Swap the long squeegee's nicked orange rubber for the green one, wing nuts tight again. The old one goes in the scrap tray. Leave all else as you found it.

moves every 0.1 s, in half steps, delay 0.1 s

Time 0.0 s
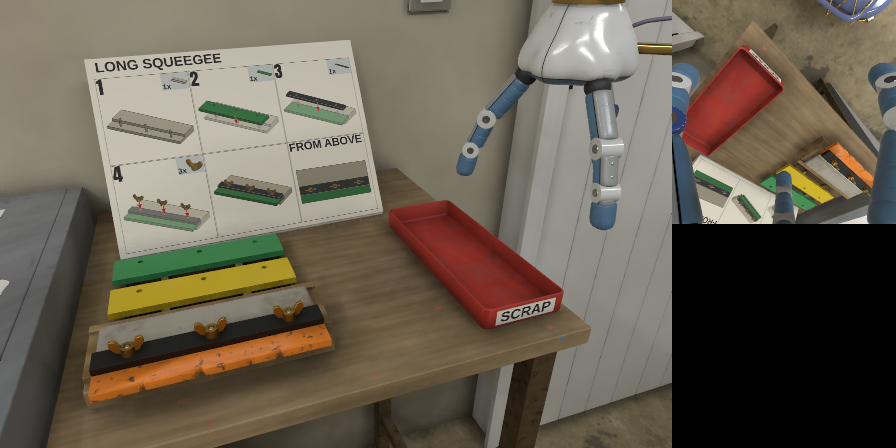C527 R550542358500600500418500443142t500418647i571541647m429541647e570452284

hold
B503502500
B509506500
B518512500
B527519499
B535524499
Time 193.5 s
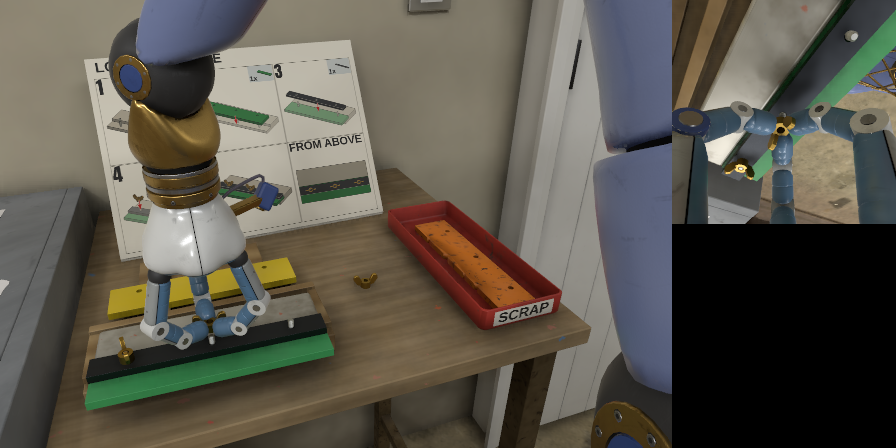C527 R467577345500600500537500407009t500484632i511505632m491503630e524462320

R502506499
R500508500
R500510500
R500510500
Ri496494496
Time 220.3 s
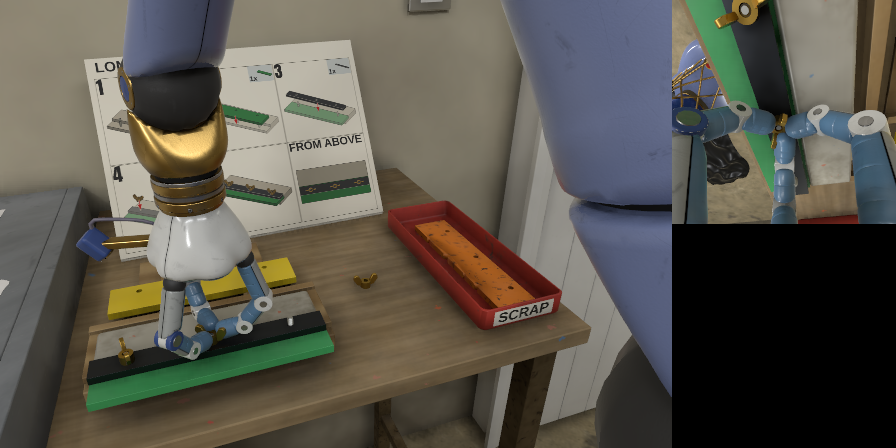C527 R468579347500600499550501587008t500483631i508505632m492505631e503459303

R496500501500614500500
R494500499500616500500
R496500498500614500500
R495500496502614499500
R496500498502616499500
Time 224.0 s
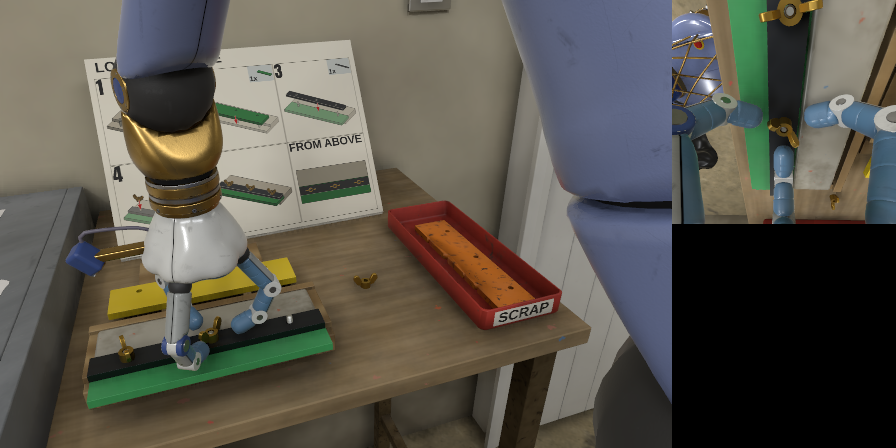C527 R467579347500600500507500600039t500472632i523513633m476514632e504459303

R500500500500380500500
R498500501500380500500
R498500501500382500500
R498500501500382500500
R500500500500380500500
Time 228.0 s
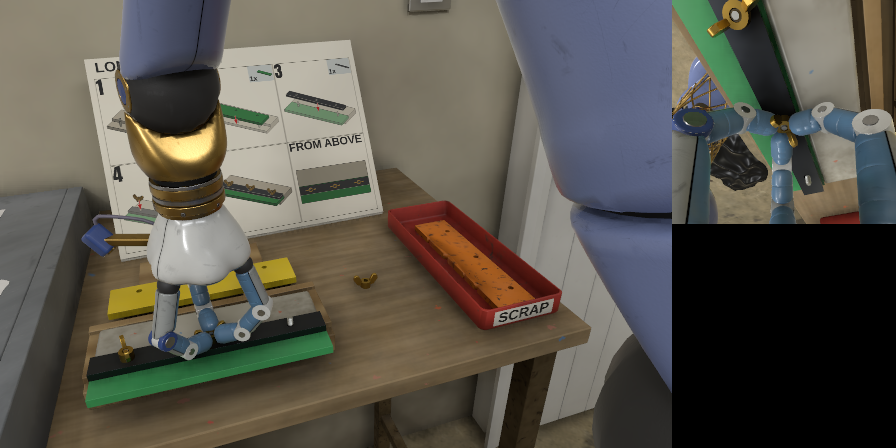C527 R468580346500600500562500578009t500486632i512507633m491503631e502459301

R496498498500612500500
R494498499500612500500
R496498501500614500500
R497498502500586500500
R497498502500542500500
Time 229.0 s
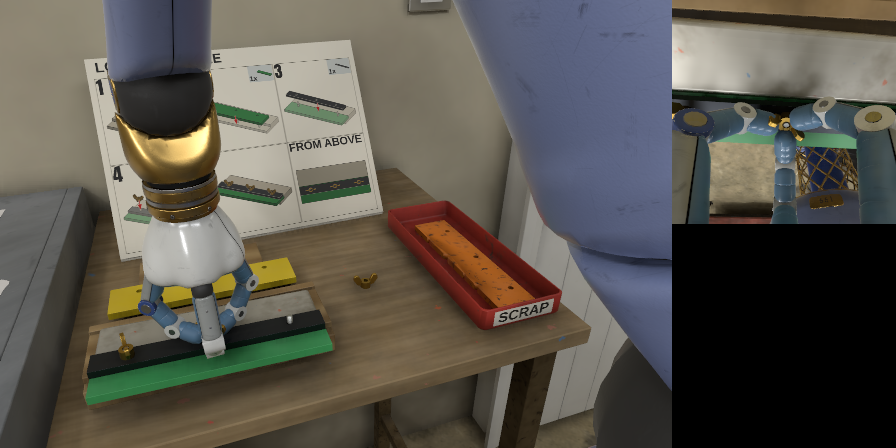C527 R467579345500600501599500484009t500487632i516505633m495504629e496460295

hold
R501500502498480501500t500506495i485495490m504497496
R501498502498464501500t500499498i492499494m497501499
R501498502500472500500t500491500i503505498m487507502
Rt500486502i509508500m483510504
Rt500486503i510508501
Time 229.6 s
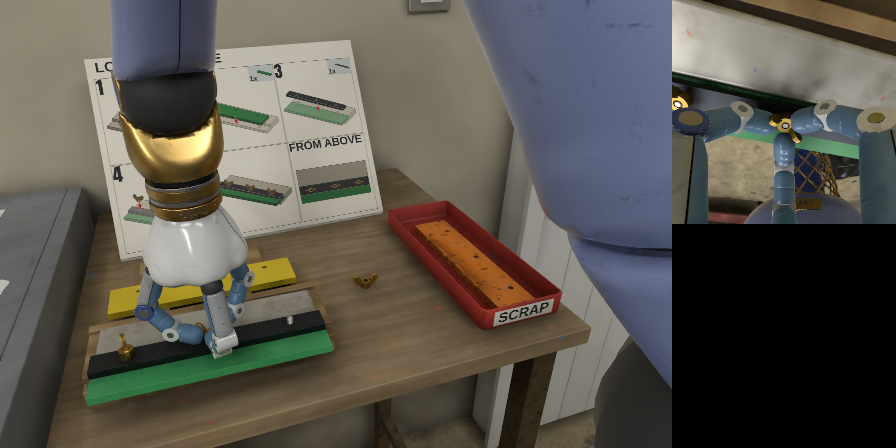C527 R467579345500600501600500501016t500482632i515508631m489507630e497460296

R500498503t500491501m491505502
R501492502497498500500t500498499i503502500
R504486502497492500500
R513476510500472500500
R525470526500448500500
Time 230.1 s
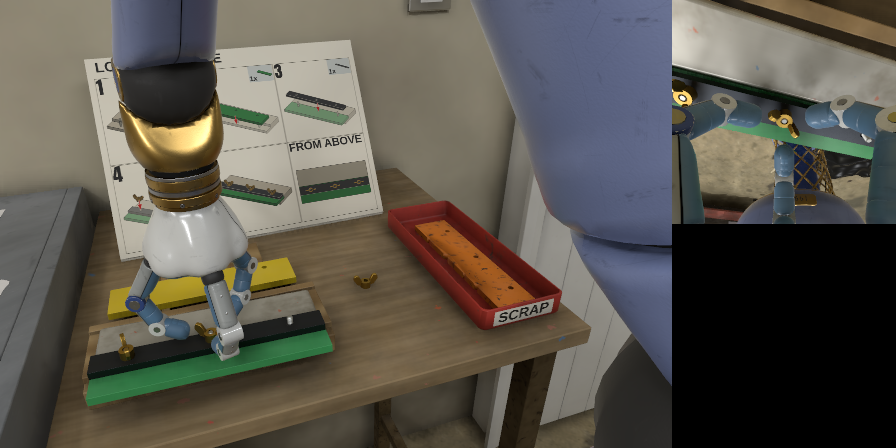C527 R468577346500600500600500506039t500472633i524514633m477514633e498459296

R548476551500424500500
R568488574500410500500
R578496584500404500500
R583500588500402500500
R582502586500402500500
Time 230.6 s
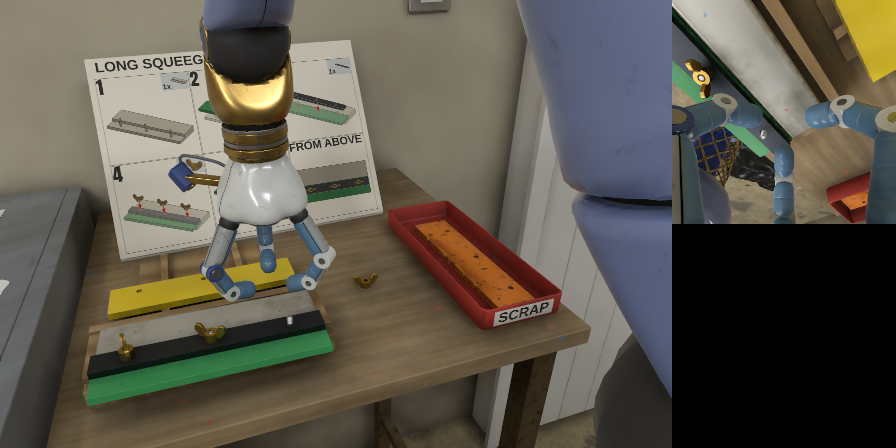C527 R485573365500600499563501577039t500472633i524514632m477514633e508459307

R582502586502402499500
R583504580502406499500
R578512574501414502500
R558532554500438500500
R538550534502460499500
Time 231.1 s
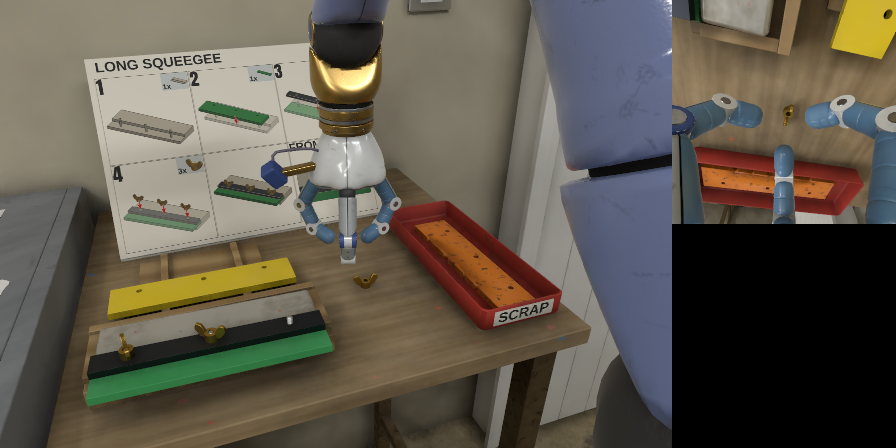C527 R504575384499600499496501600039t500472633i524514632m477514633e516463319

R519550518502478499500
R510540510503490500500
R502522503501496502500
hold
hold
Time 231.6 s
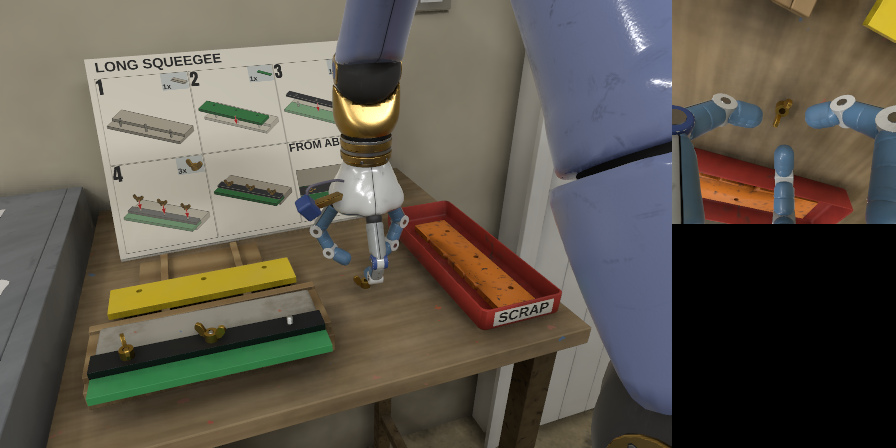C527 R507585387499600499481500598039t500472633i524514632m477514633e518468327

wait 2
R501512502
R501524502502500499500
R501530502
R500528500t500505500i498498500m502498500
R500522500t500510500i493496500m507496500
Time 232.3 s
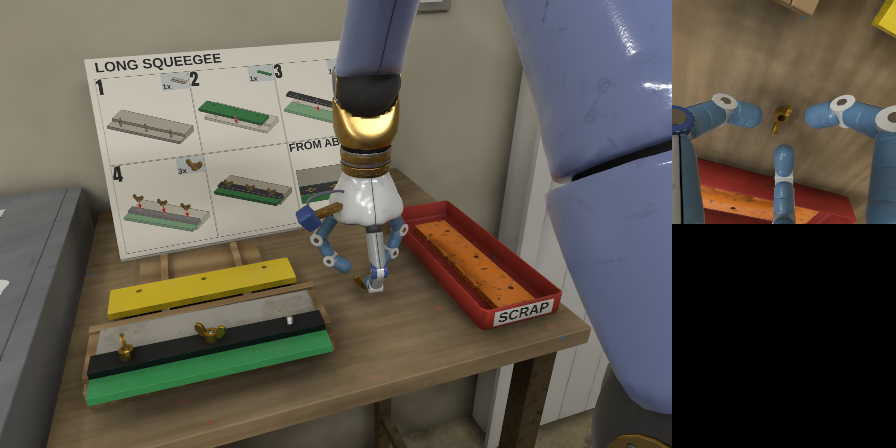C527 R507590388500600500481500598039t500472633i524514632m477514633e517471330

R500516500t500513500i490494500m510494500
R500508500t500511500i490494500m511494500
Rt500498499i499499499m501499499
Rt500501498i495497497m505497497
Rt500504496i492495494m508495494
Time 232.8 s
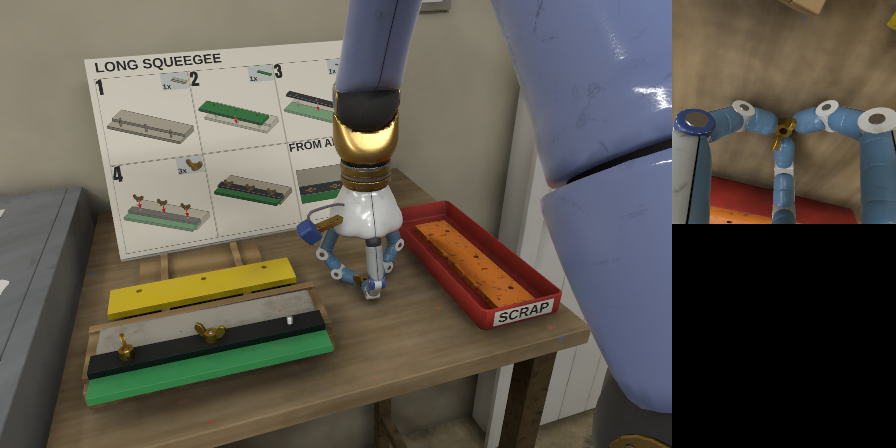C527 R507593388500600500481500598018t500483632i515508632m486508632e517472331

Rt500509495i488493492m512493492
hold
Rt500508496i492495495m507495495
R500498500
Rm507495496
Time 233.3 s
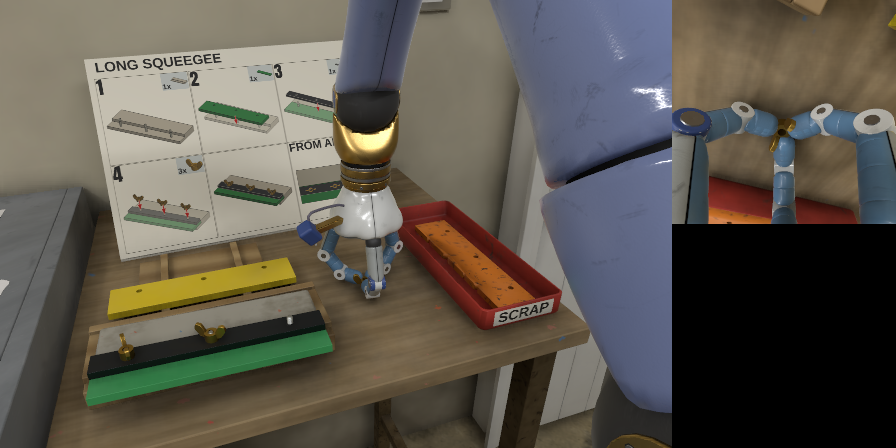C527 R507593388500600500481500598009t500486631i510506629m491506629e517472331

R500498500t500506497i494495497m506496497
R500494500t500504498i496495498m504497498
R499486498i496495497
R499470498t500505497
R498452497499496498500
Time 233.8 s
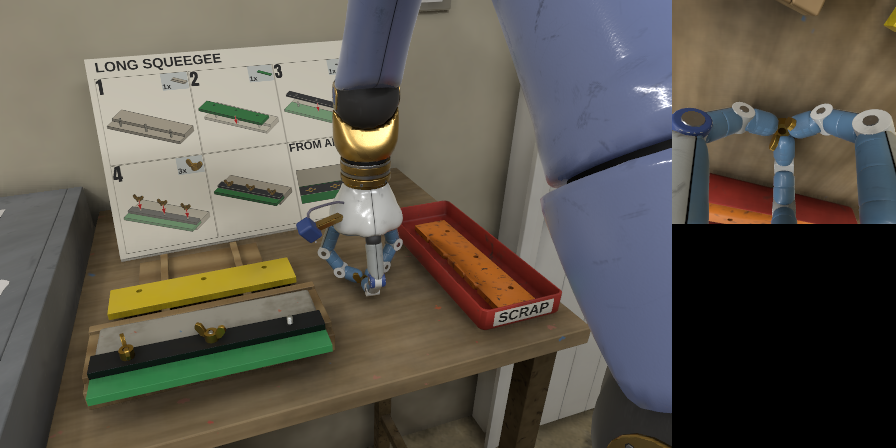C527 R507591387500600500481500598009t500486632i510507631m491506630e517471330

R494430489497486500500
R490420480498474501500t500506496i495495496m504497497
R486436471500450500500i494494495m505496496
R479462466500426500500t500508495i493493494m506495495
R475484464499408498500m507495495
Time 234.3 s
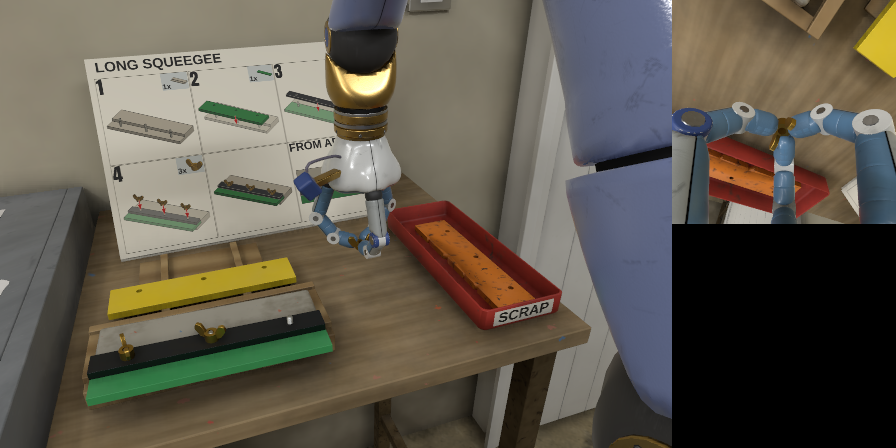C527 R505575383500600500461500592009t500486631i510506631m491506630e520463321

R476496461499398498500
R479500458498396501500
R479498458498396501500
R479498458498396501500
R477498460500396500500
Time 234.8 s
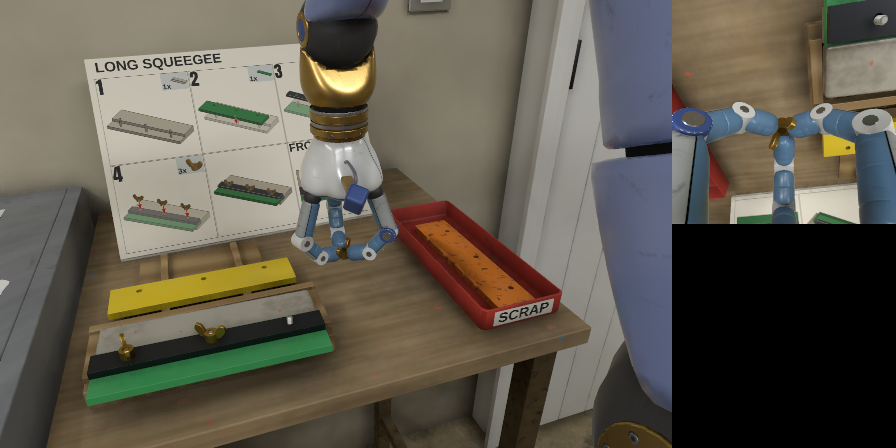C527 R498573372500600500402500518009t500486631i510506631m491505630e524458314

R477500460499396498500
R479500458499396498500
R477500460498396501500
R477500460498396501500
R474498459498396501500
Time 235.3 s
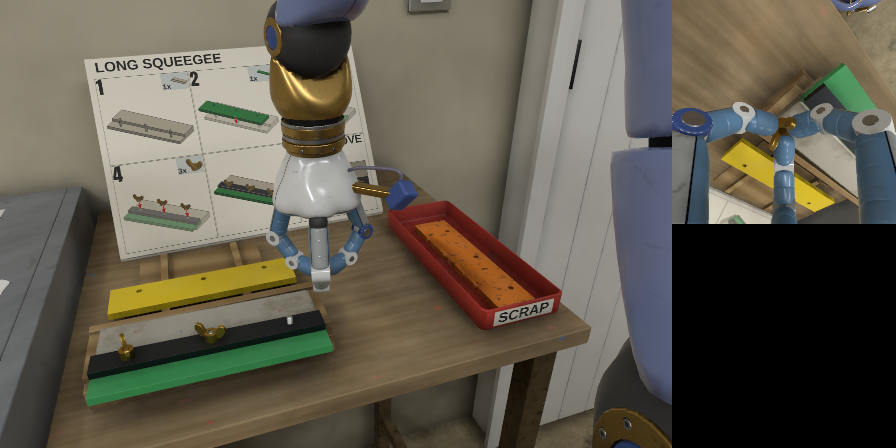C527 R493573362501600500422501438009t500486631i510506631m491505630e527457311

R476498461500396500500t500508494i493492493m506495495
R480502463500406500500
R482506466498420501500
R486508475498448501500
R491508484500474500500
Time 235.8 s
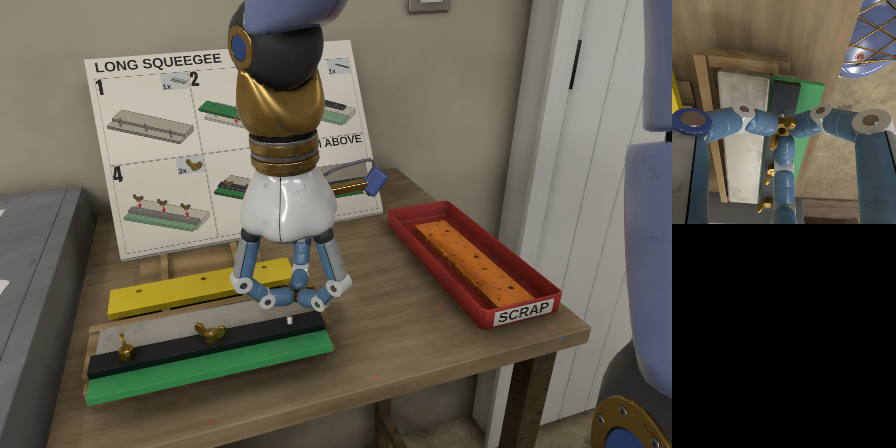C527 R487574351500600500502500400009t500486631i510506630m491505630e528456309

R497506492500490500500
hold
hold
hold
hold
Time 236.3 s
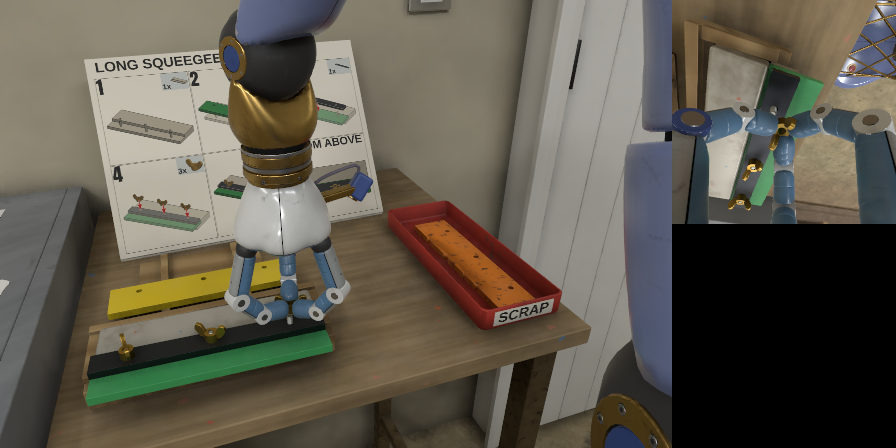C527 R486575350500600500510500400009t500486631i510506630m491505630e528456309

R498502504
R498506507i494491494m505495496
R496508508
R498510507
R499510506
R500510503
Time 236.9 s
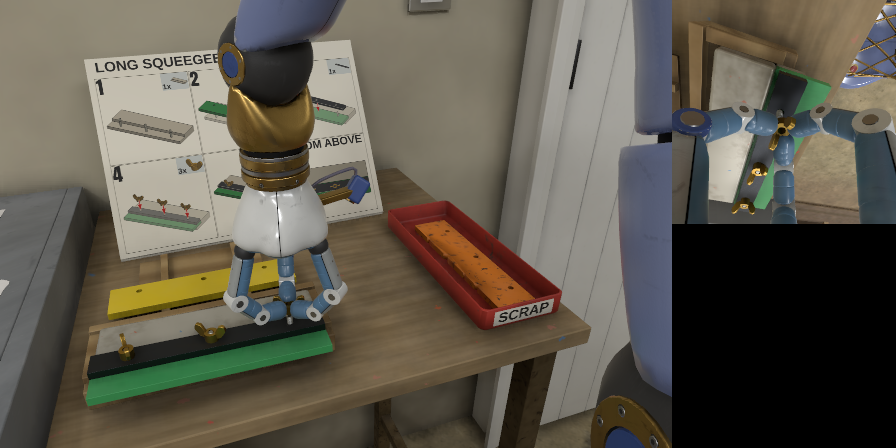C527 R485576351500600500509500400009t500485631i511506630m491505630e527457312

R500510500
R502510499
R500510500
hold
Rt500509493m504496497
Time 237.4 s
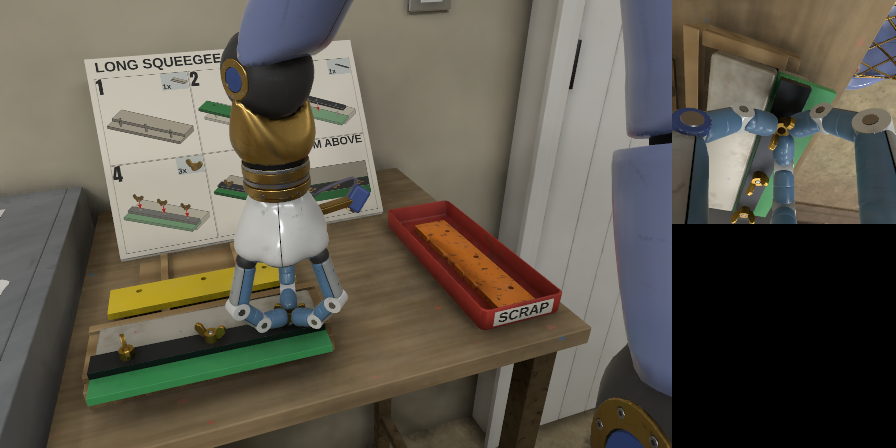C527 R485579352500600500509500400009t500485631i510505630m491505630e527458314

hold
hold
R502498499500546500500
R500498500500594500500
R500498500500618500500
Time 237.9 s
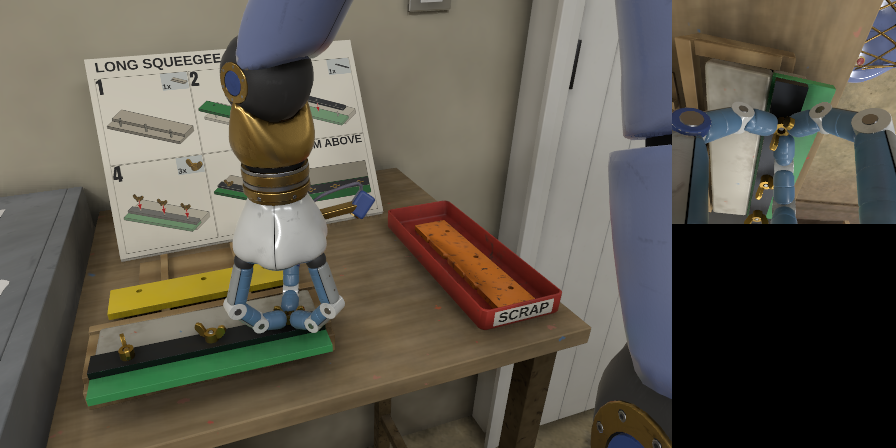C527 R485579352500600500488500401009t500485631i511505631m491505630e526458314

R501498502500620500500
R501498502500618500500
R500500503500618500500
R500498503500616500500
R500498503500616500500i493493494m503493497
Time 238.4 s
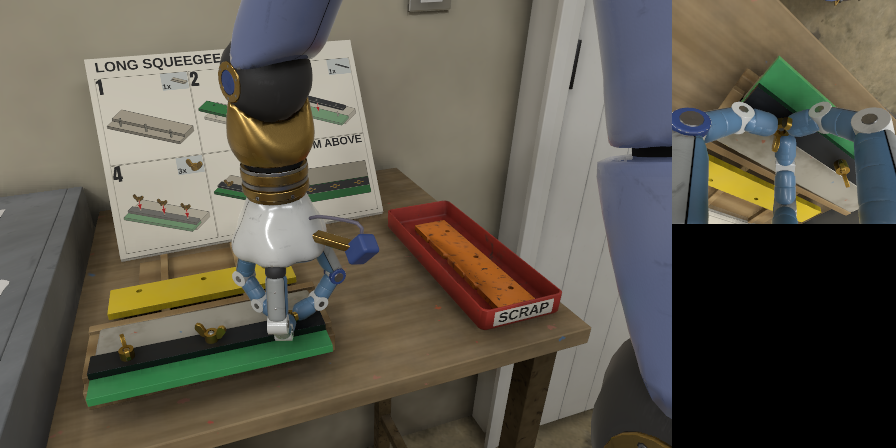C527 R485579353500600500404500473009t500485631i511504631m491506631e519457310

R501498502500616500500
R501498502500616500500
R501500502500618500500
R501500502500620500500
R501500502500618500500
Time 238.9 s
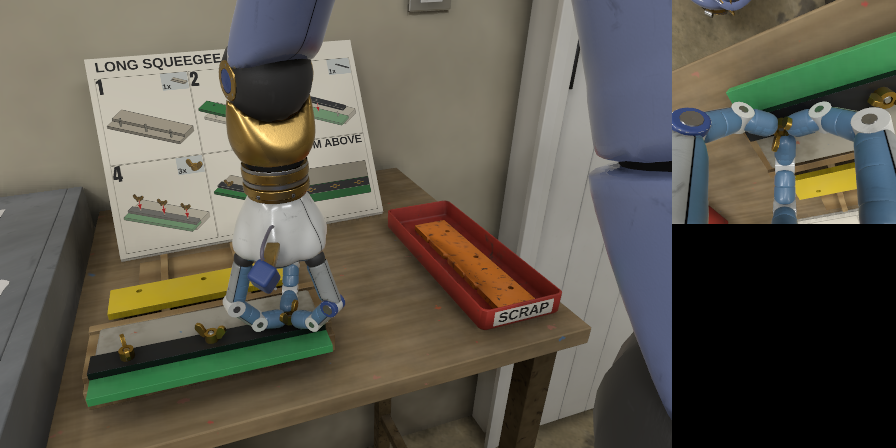C527 R485580353500600500429500571009t500485631i511504630m491506631e515457307

R501500502500618500500
R503500500500618500500t500509494i493494494m503492496
R503500500500616500500
R503500500500618500500
R502498499502618499500
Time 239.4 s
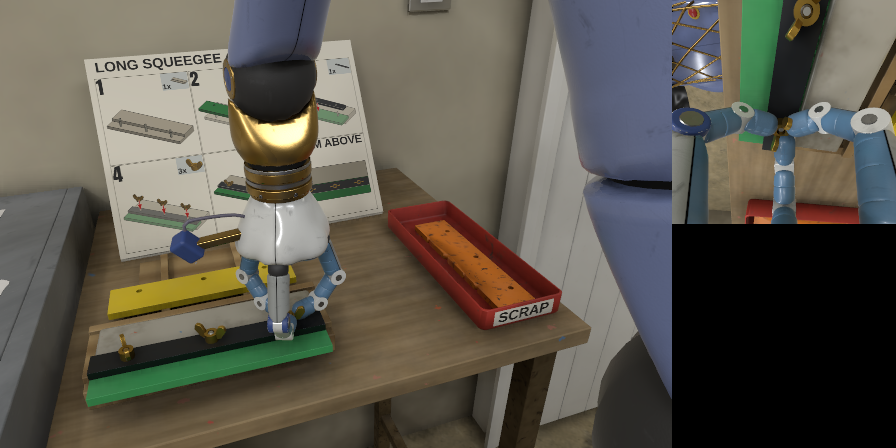C527 R486580353500600499527501596009t500485631i510504630m491506631e510457304

R502498499502616499500
R502500499500618500500
R502500499500618500500
R500498497500618500500
R500498497502616499500
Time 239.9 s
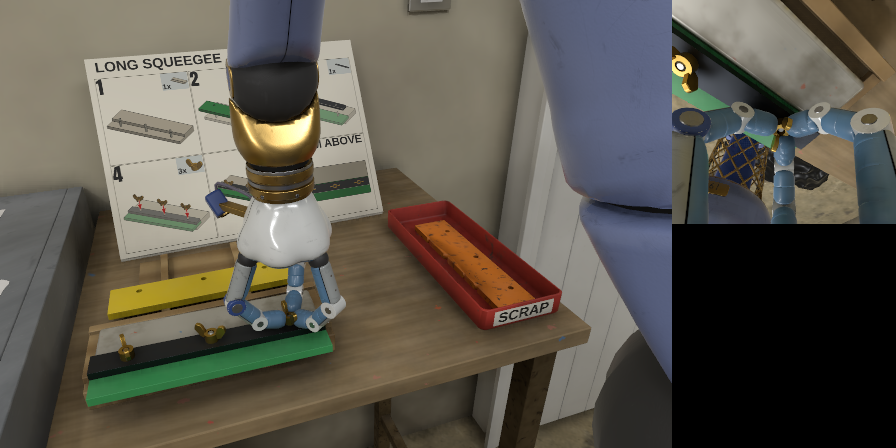C527 R487580353500600500594500533009t500485631i510505630m491506631e506458301

R500500497502610499500t500508495i495496496m503495497
R499500498500580500500t500503499i498499499m501498499
R500498500500542500500t500499500i501500500m499500500
R500498500500516500500t500498500i501501500m499500500
R500500500500496500500i502501500m498500500
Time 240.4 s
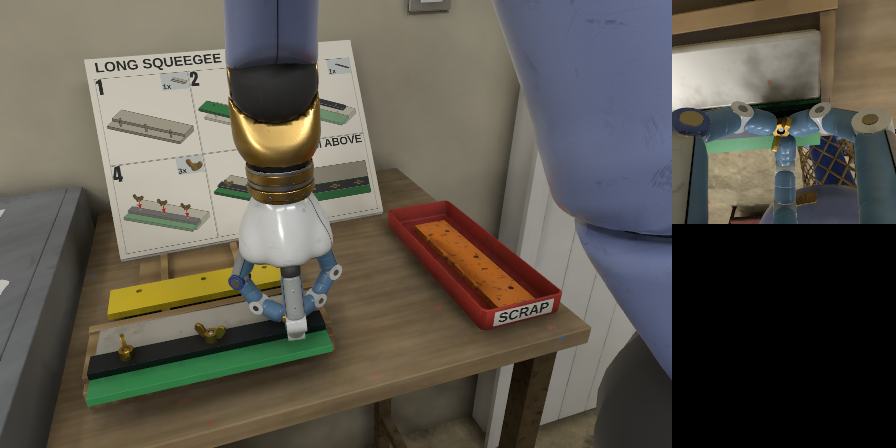C527 R487579352500600500594500465011t500484632i511505631m490507631e501458298

R498500501500452500500t500498500i502501500m497500500
R498500501500410500500t500494500i506504500m492503500
R500500503500388500500t500489501i512507501m486507501
R500500503500382500500t500491501i514507501m489506501
R498500501500384500500i513506501
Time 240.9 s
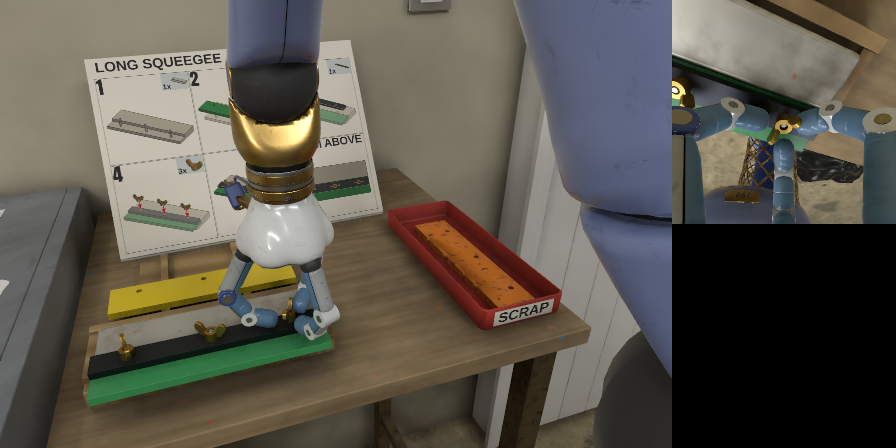C527 R487580353500600500593500537033t500474632i520513631m479512632e506457301

R498500501500384500500i510504501
R498500501500382500500i506501501
R498498501500382500500i500499500
R500500500500384500500i496498500
R500500500499386498500i495498500
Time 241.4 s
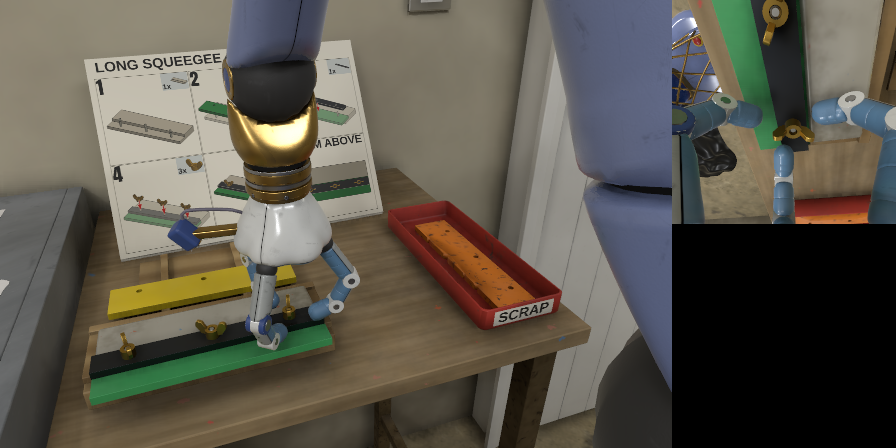C527 R486580353500600500513500599042t500472633i528516632m477513632e511457304

R500500500499386498500i496498500
R500498500500384500500
R500498500498384501500
R497498500498384501500
R497500500500384500500
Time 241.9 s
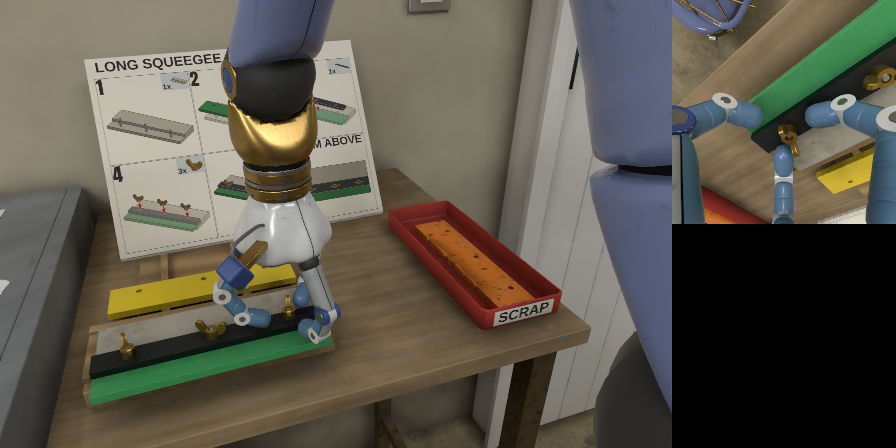C527 R486579353500600500427500569039t500472633i524514632m477513632e515457307

R500500500500384500500
R499500498500382500500m502501500
R499500498500384500500
R500500500500386500500
R500500500500384500500
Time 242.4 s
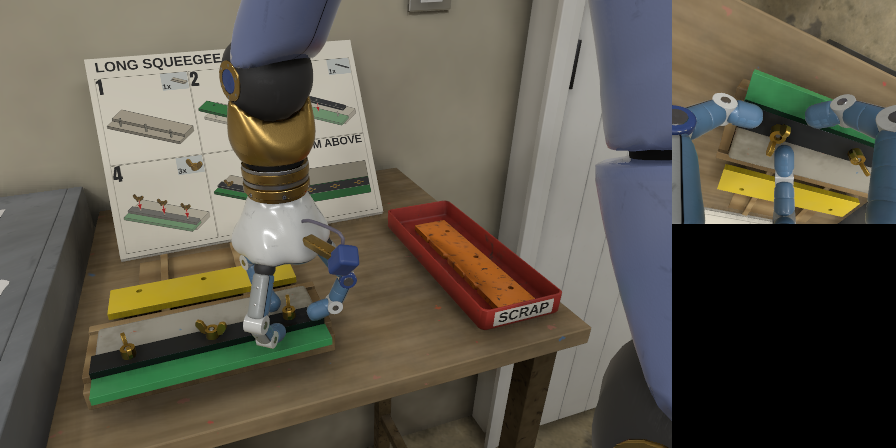C527 R485579353500600500404500471039t500472633i524514632m477514633e519457310

R500500500500382500500
R499500498500384500500
R500500500500384500500
R499500498500384500500
R499500498500386500500
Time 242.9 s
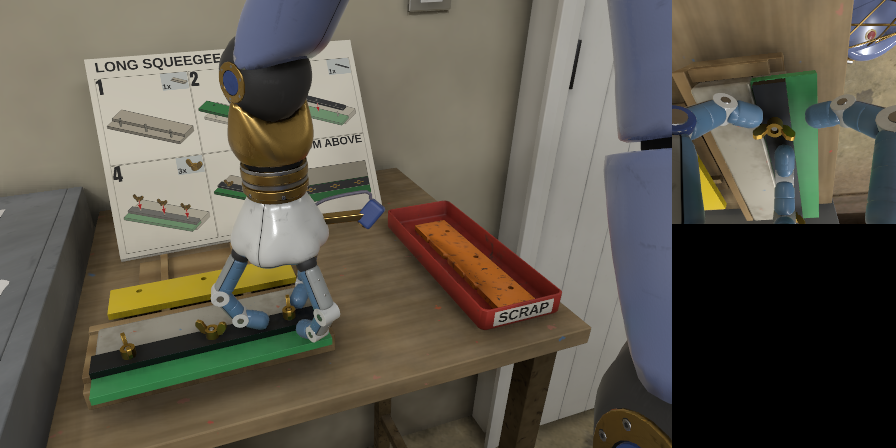C527 R485580353500600500479500402039t500472633i524514632m477514633e525458313

R499500498500390500500i498499500m502498500
R500498497500422500500i493496500m507495500
R500498497500460500500i490494500m510494500
R500498500500486500500i490494500m511494500
R500500500t500501500i497499500m502499500
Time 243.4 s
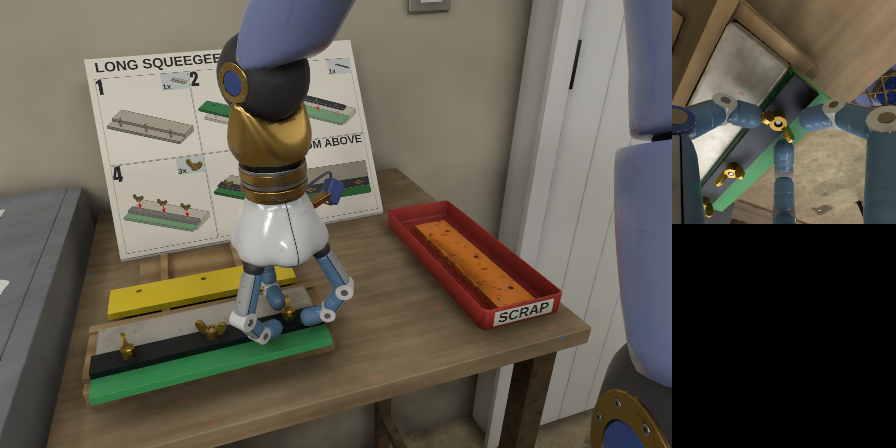C527 R485579352501600500545500411029t500472633i517510633m483510633e529459316

Rt500506498i498499497m503498497
Rt500503500i498499500m502499500
Rt500507500i496498500m504498500
Rt500510501i497498502
Rt500505500i499500500m501499499
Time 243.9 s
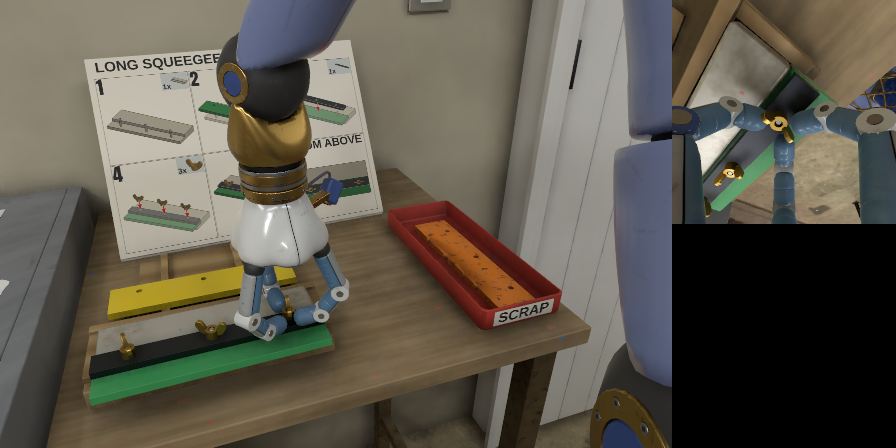C527 R485579352501600500546500411017t500478632i512507632m489507633e529459316

Rt500505497i495497496m506496496
Rt500505495i490494492m510494492
R500500500500510500500t500504496i492495494m508496495
R500498500500550500500t500502498i495496497m503499499
R500498503501592502500t500503499
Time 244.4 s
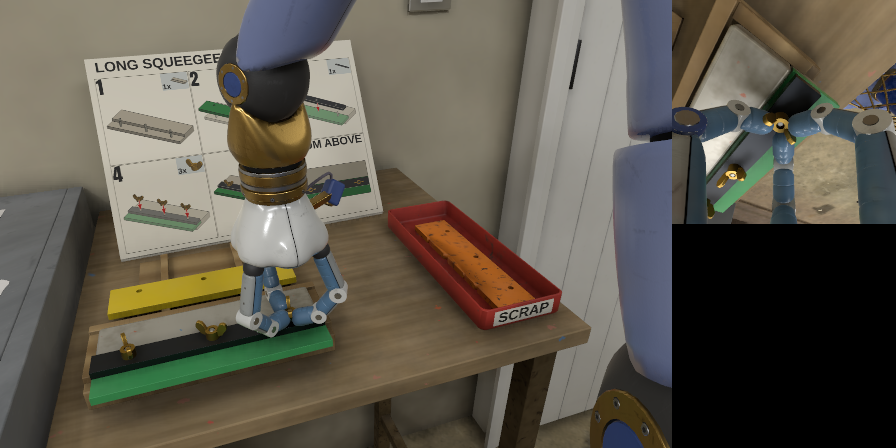C527 R485580352501600500532500405009t500482631i511506631m493503630e528459316

R501498502501614502500t500503498i494496496
R504498502500618500500t500504498m503499498
R506500501500618500500t500505497i493495495m505499497
R508500501500618500500m506498496
R508500501500620500500i494494495
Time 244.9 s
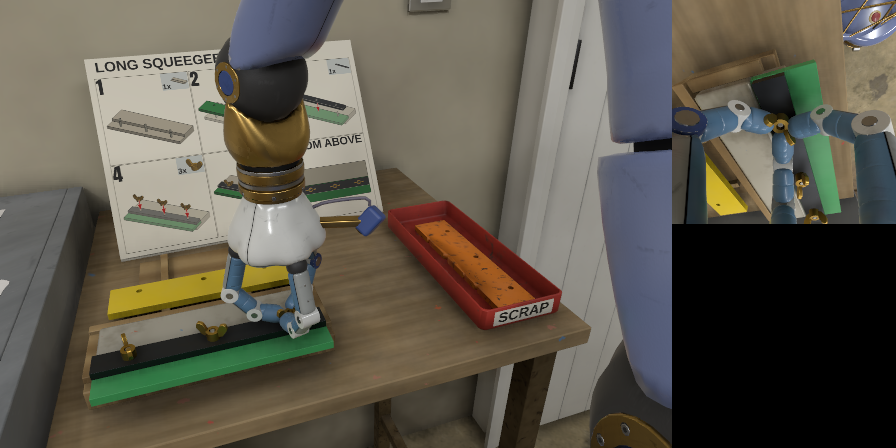C527 R484580353500600500444500417009t500483631i509507631m493503630e523458313

R508500501500618500500t500503498i495493495
R508498501500616500500
R508498501500618500500
R507500500500618500500t500502499i495491494m505498496
R506500501500618500500
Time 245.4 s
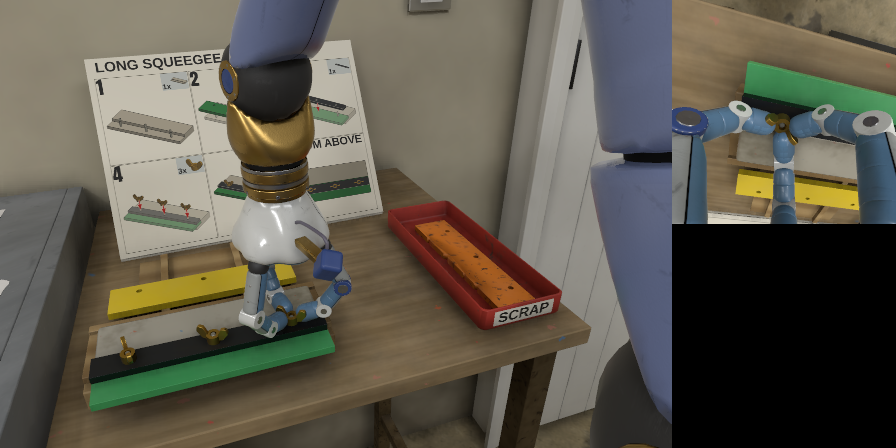C527 R485580354500600500402500518008t500483631i510508632m494503630e518457309

R504500499500618500500
R504498499500618500500
R503498498500618500500
R502498499500616500500
R499498498500616500500
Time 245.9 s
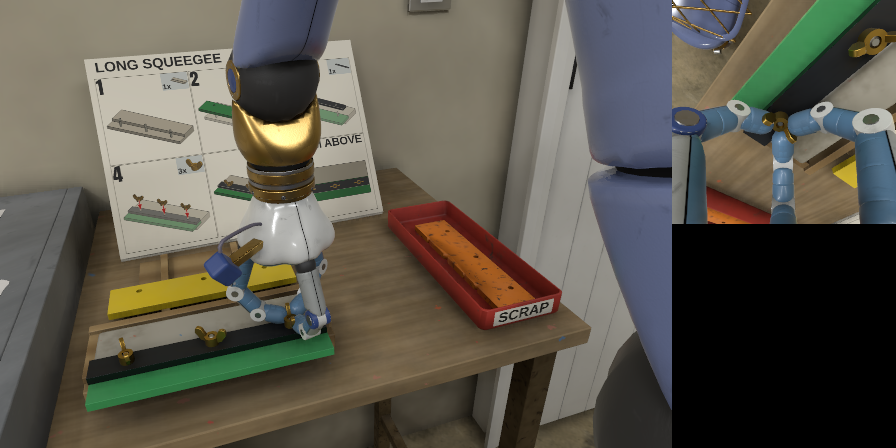C527 R487580354500600499468500595009t500482632i511506631m494502630e513457306

R496498498500618500500
R493498498502616499500
R492498499500616497500
R490498500500616500500
R488500501500616500500i495491495m506500496
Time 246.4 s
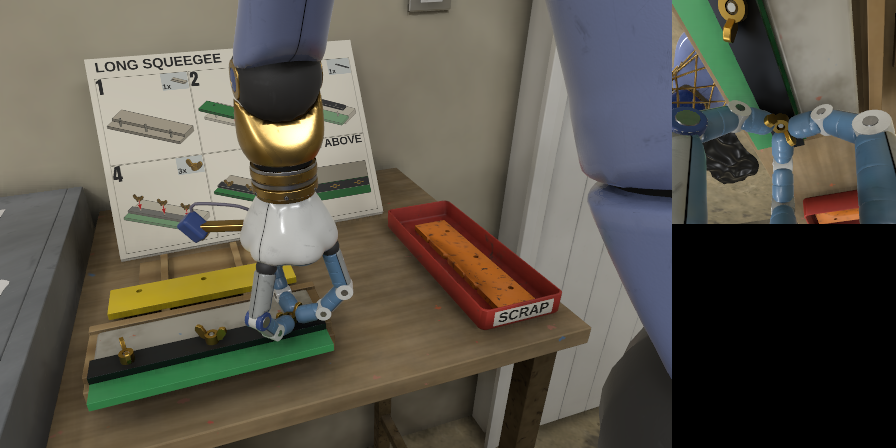C527 R488580353500600500558500581009t500483631i510508631m493503630e509457303

R487500500500616500500
R487498500502618499500
R487498500500616500500
R487498502500608500500i495494496m505499496
R488500504500574500500t500500499i498497499m501499499
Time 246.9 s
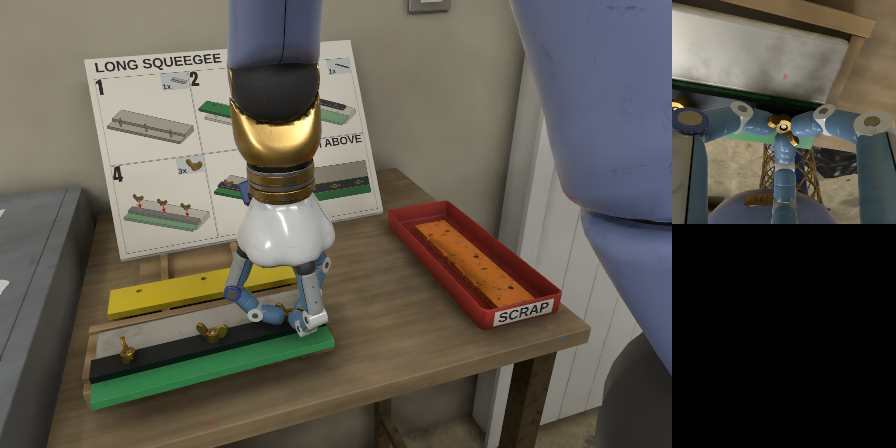C527 R487580352499600500599501490009t500484631i511509632m493505630e504458300

R491500504500536500500t500499500i500500499m499500500
R494500505500512500500t500498501i501499500m498499500
R495500504500492500500t500497501i502499500m498500500
R497500502500448500500t500496500i503499499m498500499
R501500502500406500500t500492501i507501500m492504500
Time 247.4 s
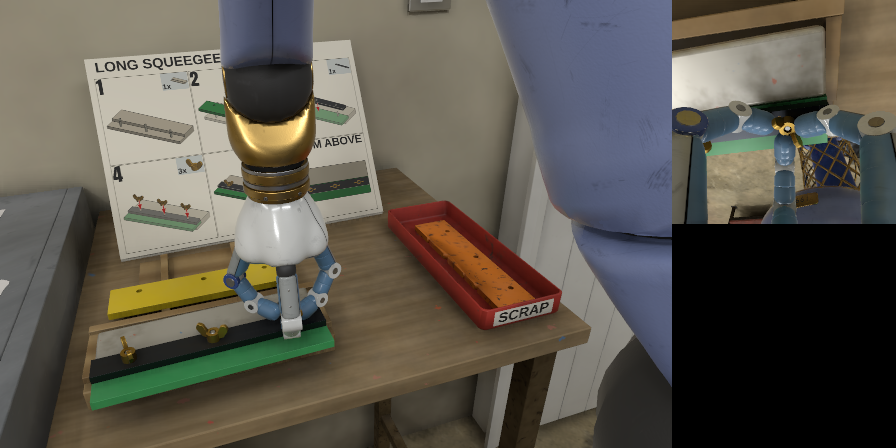C527 R485580353500600500596501471014t500483631i512511633m491506631e501459299

R501500502500386500500t500489500i512503499m485508500
R501500502500384500500t500492501i512503500m483510501
R502500503500382500500t500496501i507502500m485510501
R501498502500382500500t500500501i502501501m493505501
R501498502500384500500m501500501
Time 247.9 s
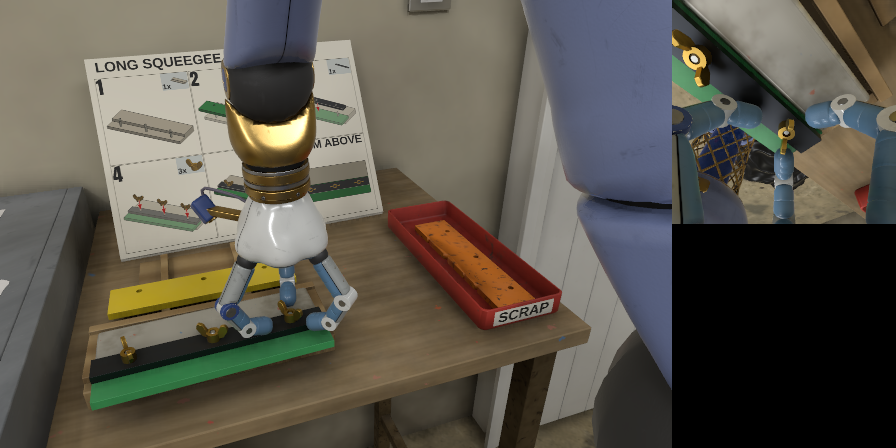C527 R486580353500600500575500566042t500472632i524514632m473516632e506458302

R500500500500384500500m504497501
R501500502500384500500m505497501
R500500500500384500500m503498500
R500500500500384500500
R500500500499384498500
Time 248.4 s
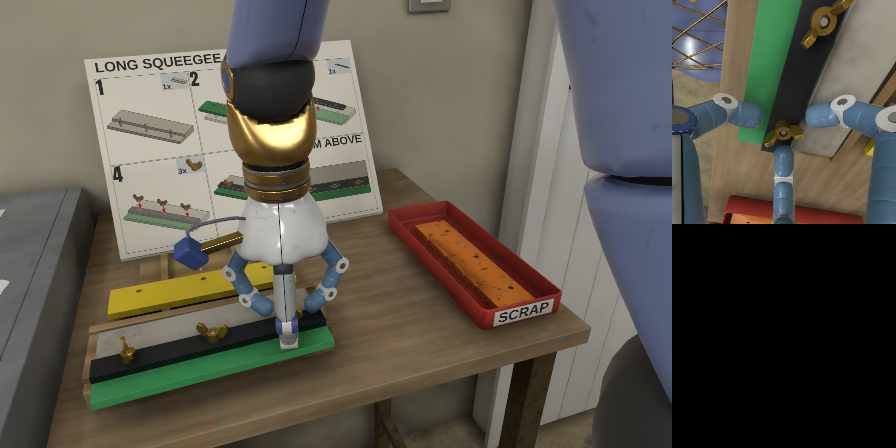C527 R486580354500600500470500595039t500473633i524514633m476514633e513457306

R498500501499384498500
R498500501500384500500
R500500500498384501500
R502498499500384500500
R502498499500384500500
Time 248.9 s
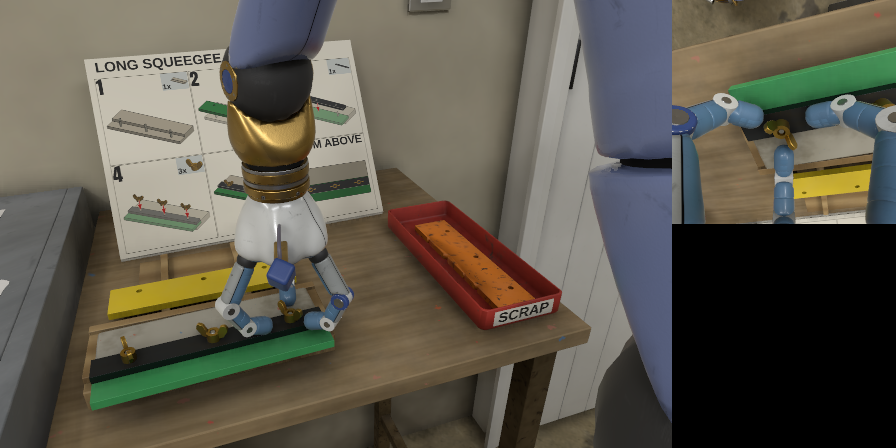C527 R485580354500600500402500521039t500473633i524514633m476514633e518457309

R502498499500384500500
R502500499500384500500
R500500500500384500500
R500500500500384500500
R501500502500384500500
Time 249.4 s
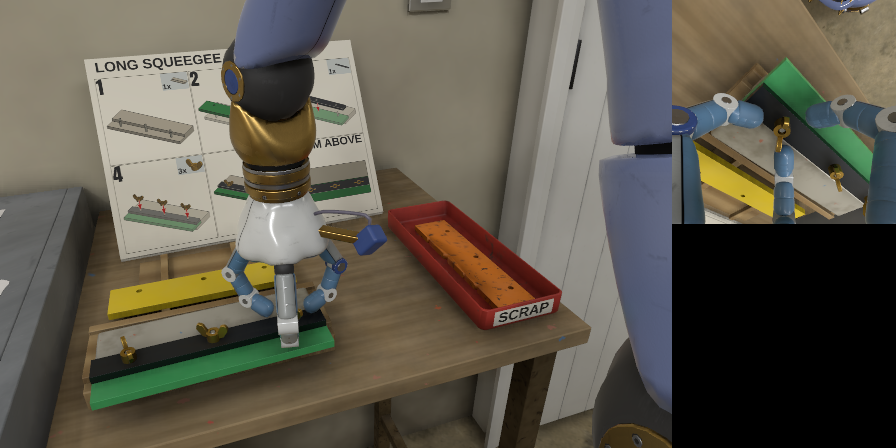C527 R485580353500600500433500425039t500473633i524514633m476514633e523458312

R501500502500384500500
R501500502500384500500
R501500502500384500500
R502500503500392500500t500503500i497498500m503498500
R501500502500428500500t500508500i492495500m508496500
